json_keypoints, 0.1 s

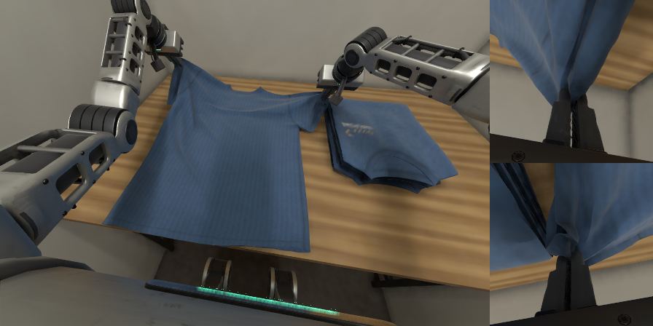R 689 -190 95, 57 0 -82, 0 100 0, 2. L 713 333 158, 65 0 -76, 0 100 0, 4. Base. Head 8 52. Camera 114 10 399, 61 9 -79, 14 -99 0
{"right": {"points": [619.7, -190.4, 193.0, 688.5, -201.7, 94.7, 688.6, -179.3, 94.7]}, "left": {"points": [634.6, 332.7, 248.9, 712.8, 344.8, 157.8, 712.8, 320.6, 157.9]}, "base": [0.0, 0.0, 0.000], "head": [0.140, 0.909]}

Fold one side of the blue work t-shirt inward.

{"right": {"points": [619.7, -190.3, 193.1, 688.5, -202.2, 94.8, 688.6, -178.7, 94.8]}, "left": {"points": [634.4, 326.0, 252.8, 714.1, 338.6, 163.1, 714.1, 313.0, 163.2]}, "head": [0.140, 0.908]}
